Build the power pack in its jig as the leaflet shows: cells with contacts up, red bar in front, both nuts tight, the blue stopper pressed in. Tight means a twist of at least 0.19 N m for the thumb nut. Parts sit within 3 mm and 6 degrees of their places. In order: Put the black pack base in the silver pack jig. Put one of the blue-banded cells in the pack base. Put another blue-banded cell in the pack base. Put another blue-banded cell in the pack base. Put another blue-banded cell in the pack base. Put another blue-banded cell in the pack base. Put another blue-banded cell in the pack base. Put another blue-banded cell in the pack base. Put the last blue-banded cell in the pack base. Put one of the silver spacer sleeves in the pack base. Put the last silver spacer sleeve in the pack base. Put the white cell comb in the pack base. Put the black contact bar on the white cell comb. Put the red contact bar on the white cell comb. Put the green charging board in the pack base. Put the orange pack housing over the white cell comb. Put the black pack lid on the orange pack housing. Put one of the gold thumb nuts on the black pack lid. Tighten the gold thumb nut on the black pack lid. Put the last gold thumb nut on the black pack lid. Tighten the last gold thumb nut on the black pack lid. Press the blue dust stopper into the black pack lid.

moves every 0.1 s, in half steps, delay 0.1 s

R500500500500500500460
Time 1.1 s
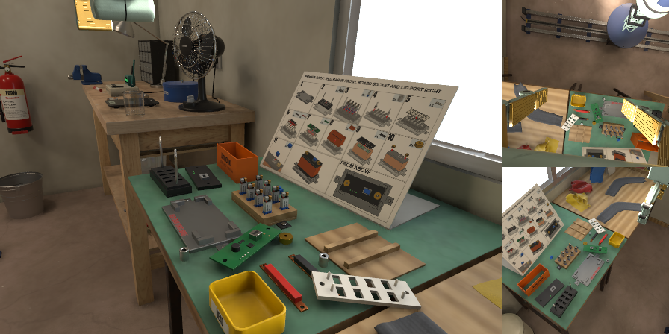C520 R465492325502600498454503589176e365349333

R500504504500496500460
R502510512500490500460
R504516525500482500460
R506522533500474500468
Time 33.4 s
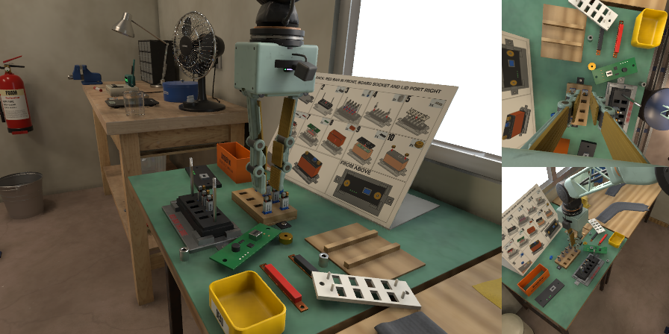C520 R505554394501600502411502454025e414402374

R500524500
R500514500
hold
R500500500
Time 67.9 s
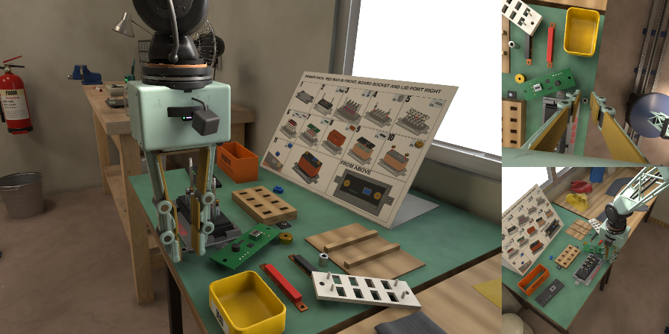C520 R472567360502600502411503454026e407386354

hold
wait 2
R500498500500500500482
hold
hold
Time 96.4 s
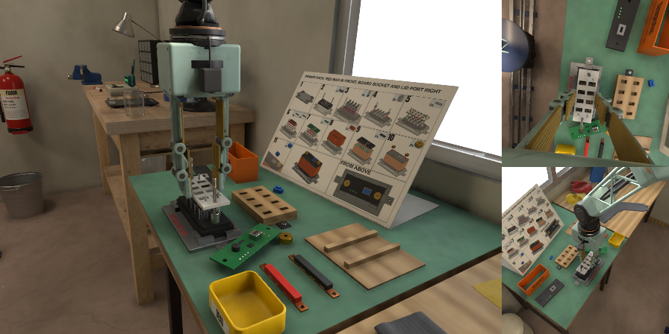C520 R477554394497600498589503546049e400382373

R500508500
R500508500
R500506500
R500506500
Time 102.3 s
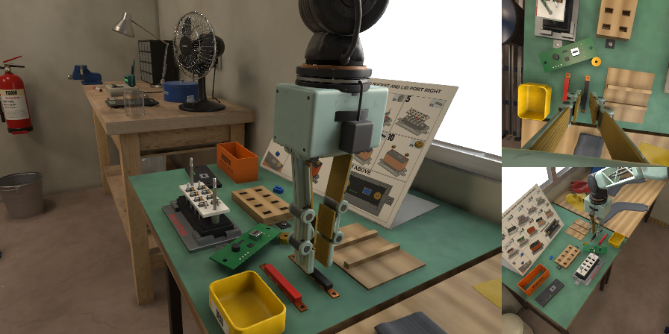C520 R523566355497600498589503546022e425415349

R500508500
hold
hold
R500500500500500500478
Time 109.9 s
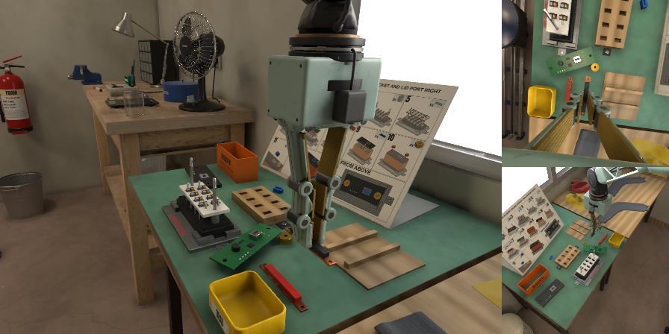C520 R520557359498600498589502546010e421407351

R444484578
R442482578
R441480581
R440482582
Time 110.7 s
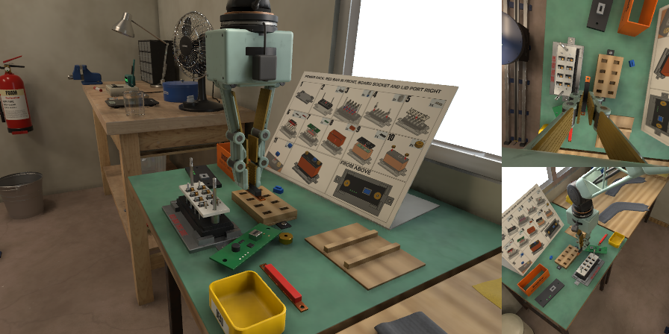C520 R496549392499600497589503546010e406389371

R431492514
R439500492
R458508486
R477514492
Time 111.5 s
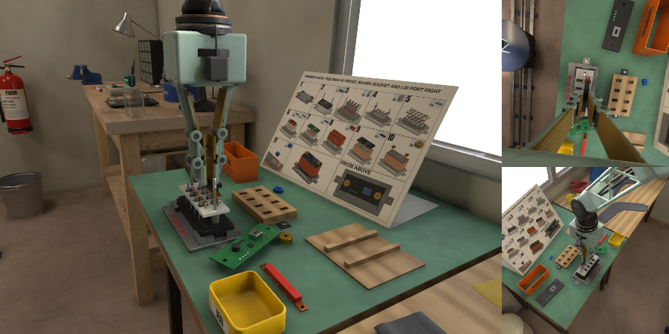C520 R479551395497600498589504546010e399382374

hold
hold
R502502499
R503504501
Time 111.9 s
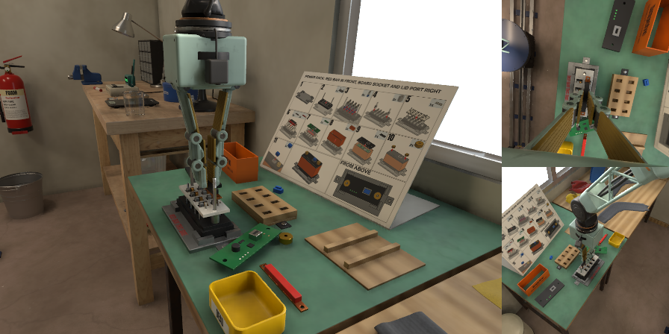C520 R479551395497600498589503546010e399382374

R503506501
R501506502
R500506500
R500506500
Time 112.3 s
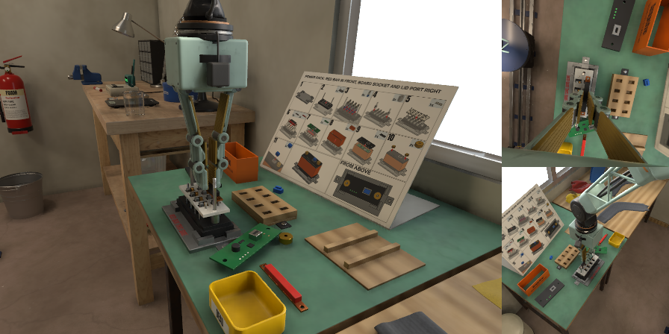C520 R479553396497600498589504546010e400383374

hold
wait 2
R500502500
R499506503
hold
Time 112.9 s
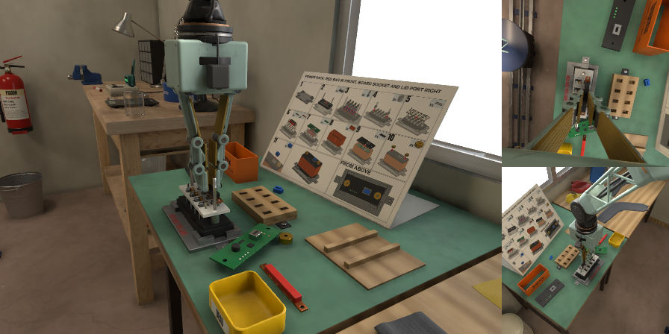C520 R479553396497600498589503546010e401383374

R500502500
hold
hold
R500502500500500500514
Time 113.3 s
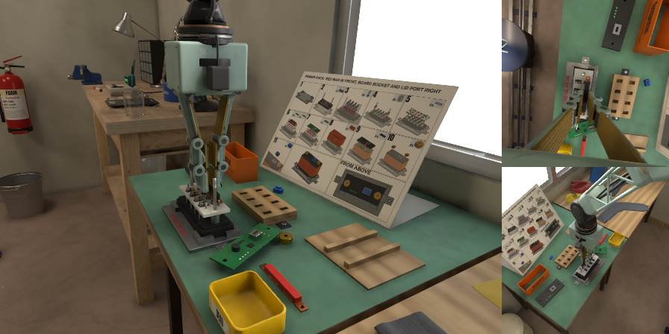C520 R479554396497600498589503546010e401384374

R500502500500500500510
hold
hold
hold
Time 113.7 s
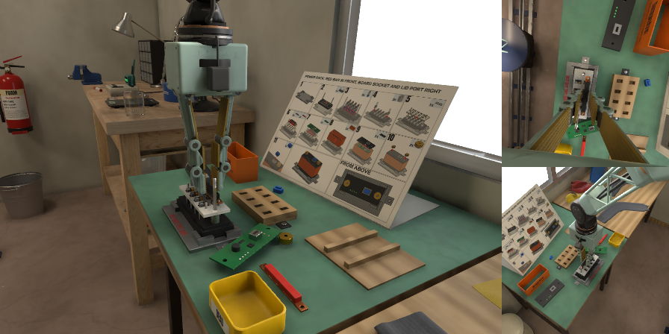C520 R479554396497600498589503546021e401384374

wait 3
R500486500
R503472501
R516468500
R535478497
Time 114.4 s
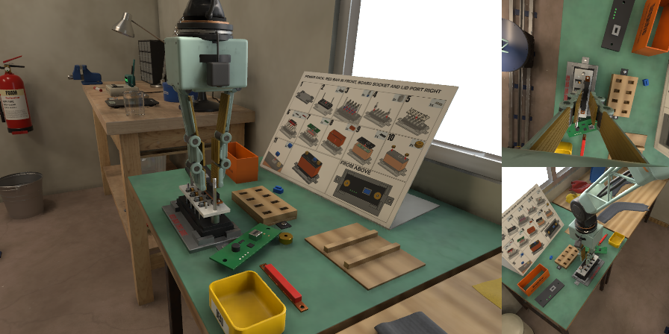C520 R480551396498600498589503546021e400382374

R555490484
R567496469
R565504443
R553510422
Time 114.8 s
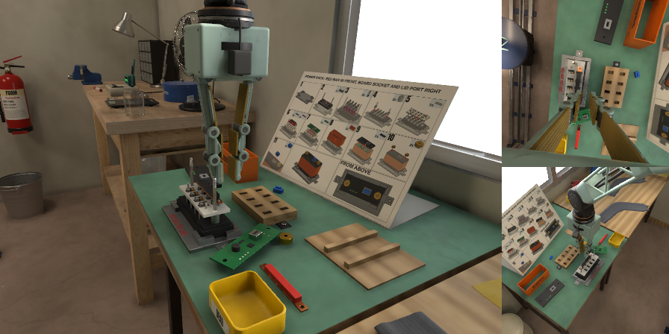C520 R490548393497600498589504546021e403386371

R545514410
R541520410
R539526411
R539530411
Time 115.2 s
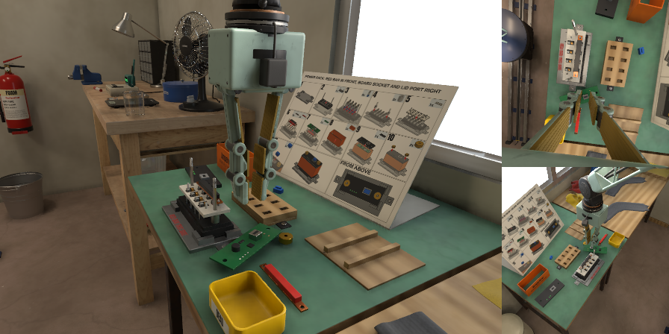C520 R500551375496600499589504546021e410392361

R538530414
R534532419
R527528431
R517528448
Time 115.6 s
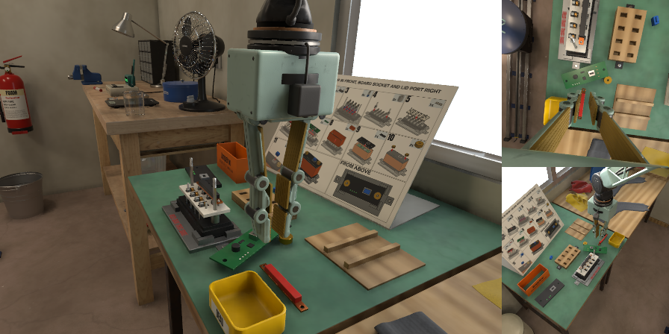C520 R508557357496600499589504546021e416399350

R511526469
R507528483
R503530494
R502530499
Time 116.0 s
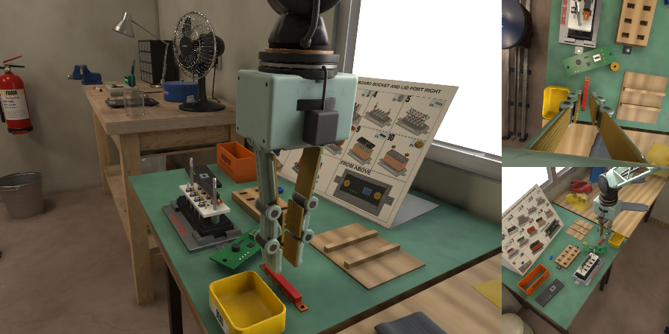C520 R511563349497600499589504546021e419404345

R499528503
R498526501
R500516500
hold
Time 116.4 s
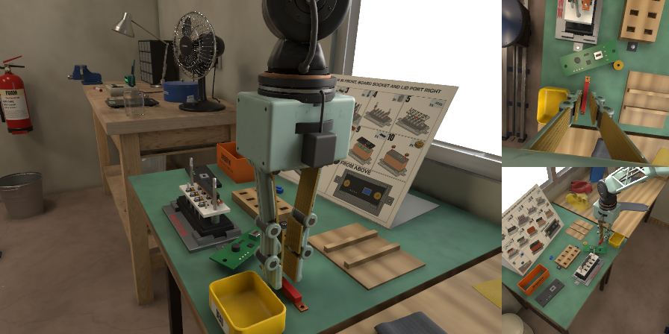C520 R511569349497600498589504546021e421408345

hold
hold
R500500500500500500479
hold
hold
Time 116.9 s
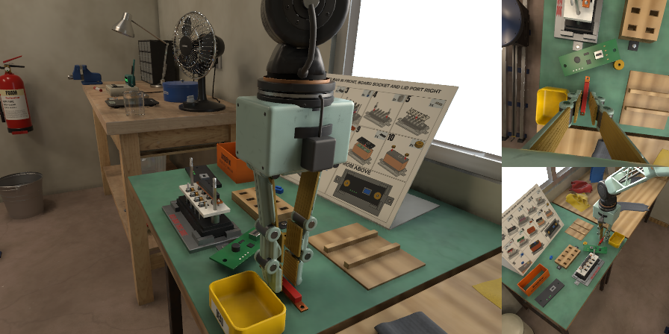C520 R511569349497600498589503546021e421408345

hold
hold
hold
hold
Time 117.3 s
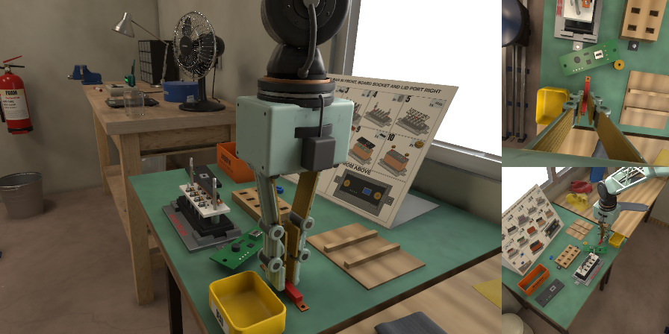C520 R511569349497600498589503546010e421408345

hold
R498482501
R498464501
R493448504
R487448509
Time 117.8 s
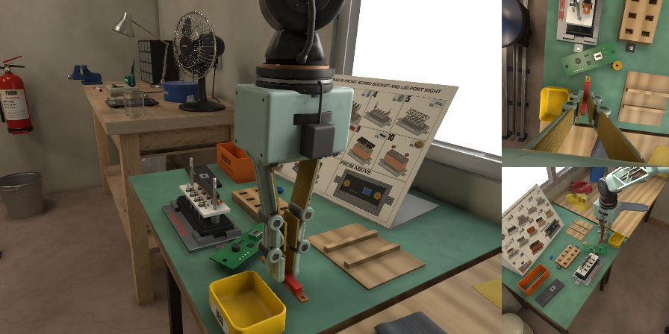C520 R511564349498600498589503546010e420405346

R465454519
R441464529
R424468540
R414466548
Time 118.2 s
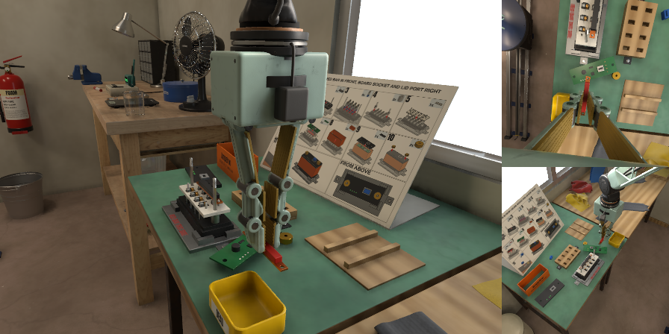C520 R502556354499600498589502546010e413395348

R411466550
R412470552
R420478563
R432486577
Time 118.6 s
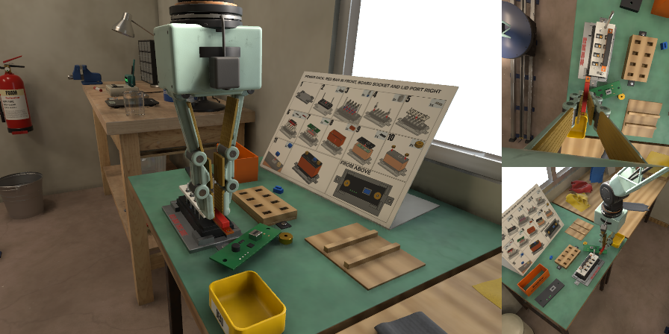C520 R483549365500600498589501546010e401380354

R442494587
R455498590
R479500584
R505500572
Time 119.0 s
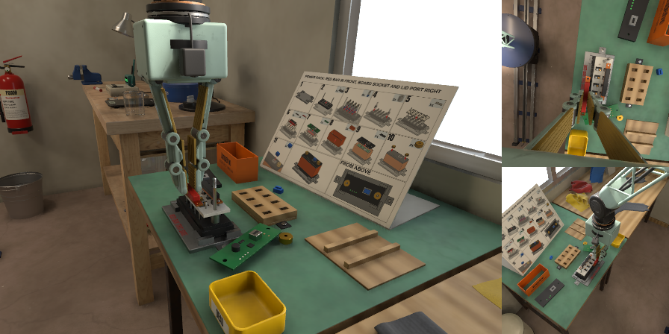C520 R472548383499600497589503546010e395375365

R516506551
R512514532
R508518514
R504520503
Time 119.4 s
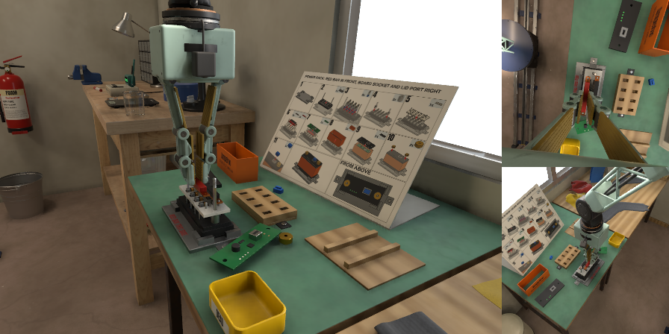C520 R474549392497600497589504546010e396378372

R502514499
hold
hold
hold
R498498501
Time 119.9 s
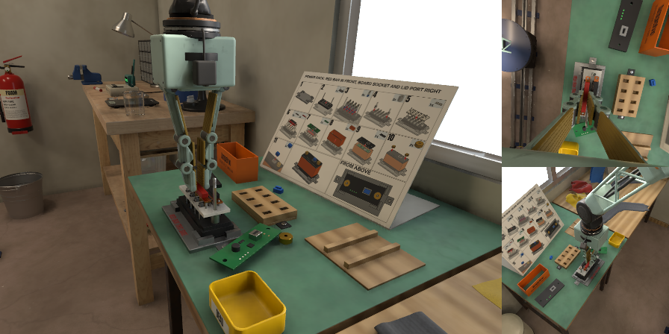C520 R475552392497600498589503546010e398380372

R496498502
R496500502
hold
hold
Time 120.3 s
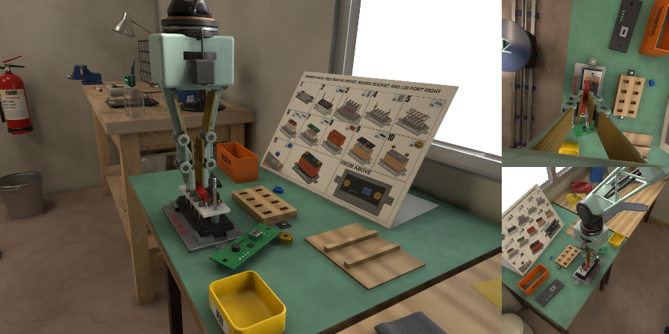C520 R474552393497600498589503546010e397379372

hold
R500502500
R498506501
R499508503
R499506503
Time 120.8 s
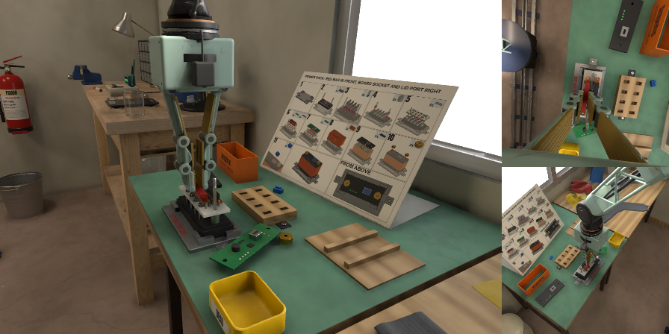C520 R474552393497600498589503546010e398380372

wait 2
R500500500
hold
R500500500500500500514
R500500500500500500506
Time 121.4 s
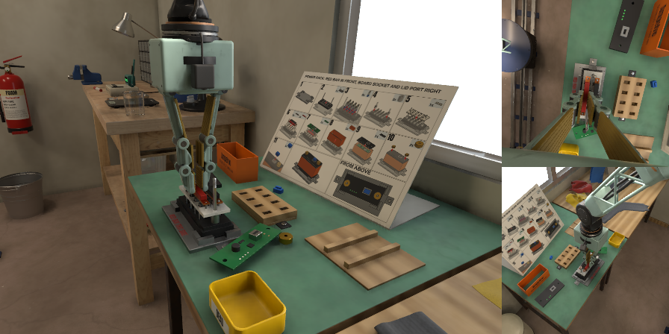C520 R474553393497600498589503546010e398380373

R500498500
hold
hold
hold
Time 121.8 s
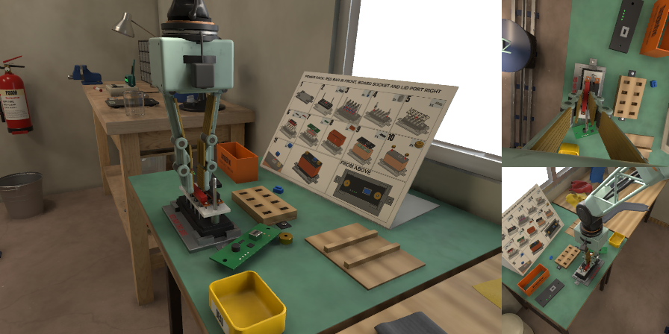C520 R474553393497600498589503546017e398380373

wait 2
R500486500
R500470500500500500538
R499464498500496500500
R503470496500488500500
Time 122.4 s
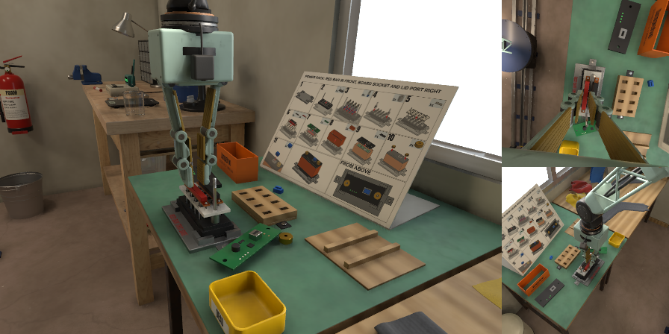C520 R474549393498600498589503546021e396378372

R506476494500478500500
R508474494500472500500
R510472493500468500500
R511472492500464500500
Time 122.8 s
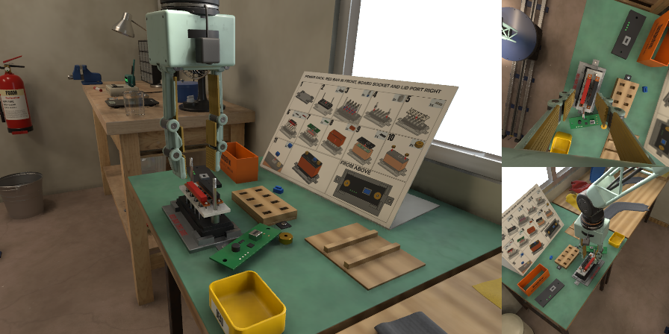C520 R475543392498600498580503560055e394375371

R510474490500464500500
R512480489498464501500
R515488485498464501500
R516494483500464500500
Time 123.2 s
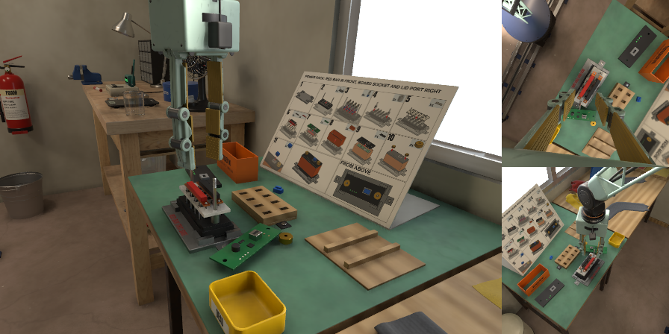C520 R477538390499600497560503580055e392373369

R517500482500464500500
R519504481500464500500
R521506480500464500500
R518506479500464500500
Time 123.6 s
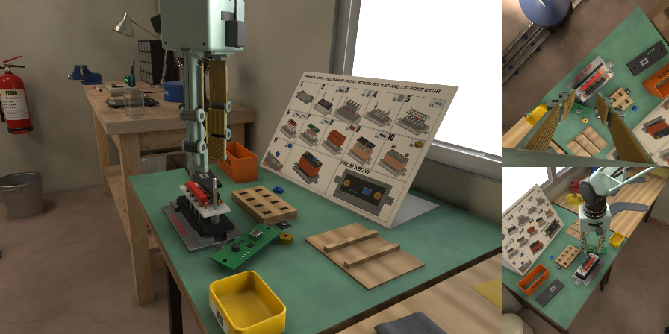C520 R480538386499600497537503593055e394375367

R517504482500464500500
R519506481499466498500
R518506479499466498500
R518504479500464500500
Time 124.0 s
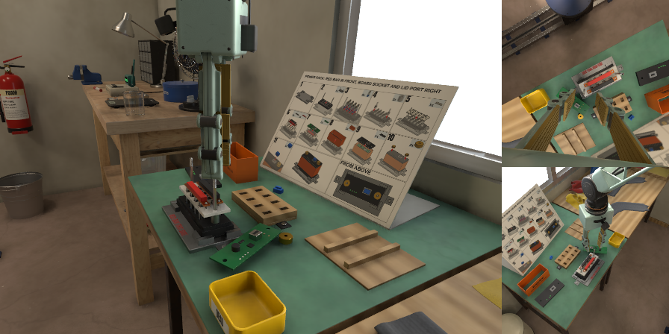C520 R484539382500600497511503599055e397377364

R518504479500464500500
R519506481499464498500
R519506481499464498500
R519506481499464498500
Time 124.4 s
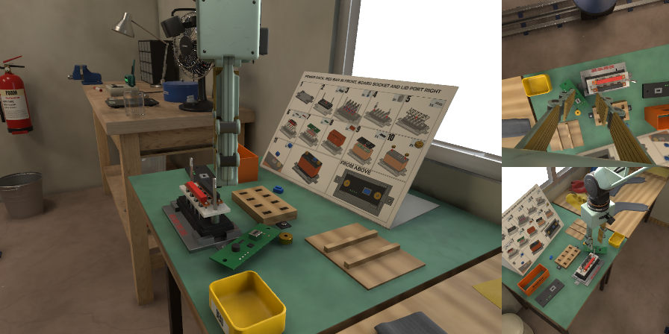C520 R487540377501600497483503599055e400379362

R520504478500466500500
R519502481500466500500
R519506481500464500500
R517508482499464498500
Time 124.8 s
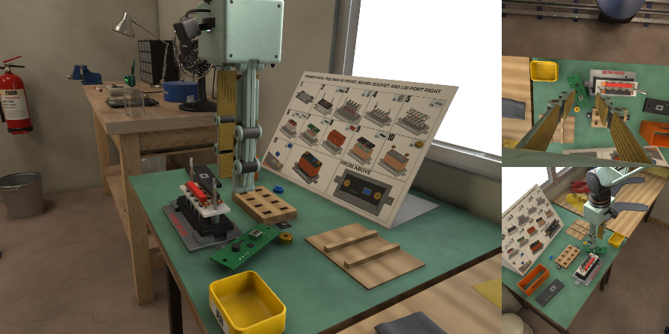C520 R491541373501600498458502591055e402382359

R517510484499466498500
R515512485499470498500
R514522488499474498500
R511536492499478498500
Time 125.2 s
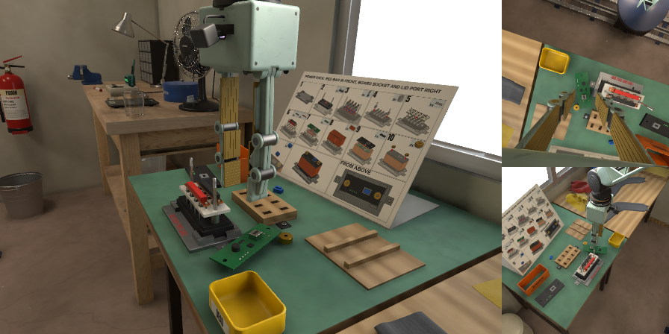C520 R494543369502600498437503578055e405385357

R504546495500482500500
R499548498500484500500
R499548498501484497500
R500548500501484497500
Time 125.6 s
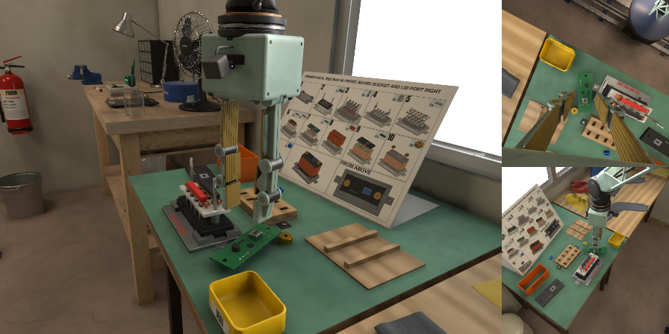C520 R495553368502600498427503568055e409390357

R500542500499488498500
R501532502499490498500
R498520501
R498508501500498500500
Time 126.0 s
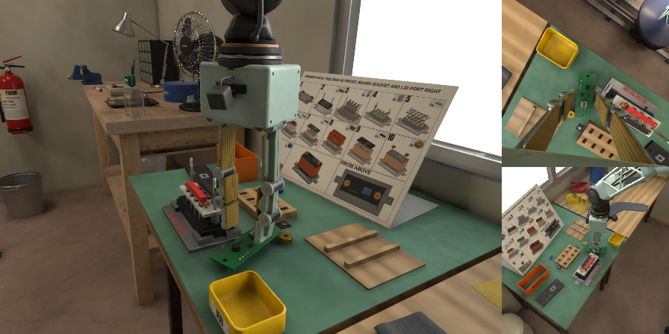C520 R495561368503600498421503561055e412395358

hold
R500498500
hold
R499508498
R499516498
